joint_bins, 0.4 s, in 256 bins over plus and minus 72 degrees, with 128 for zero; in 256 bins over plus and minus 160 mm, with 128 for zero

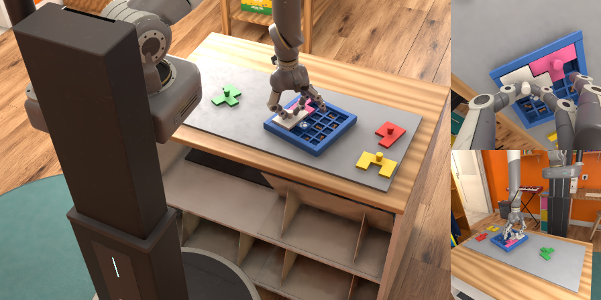R joints 25 63 9 105 -56 15 68, 535 -182 74, 4 -4 -100, 73 -68 6, 13, tips 0 -20 175, 30 94 176, 0 17 177, -30 96 176. Torso joints 918. Camera -698 -673 1170, 63 37 -69, 46 -89 -6

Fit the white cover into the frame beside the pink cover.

128 129 128 127 128 128 128 0 128 128 128 128 128 128 128 128 128 128 128 128 128
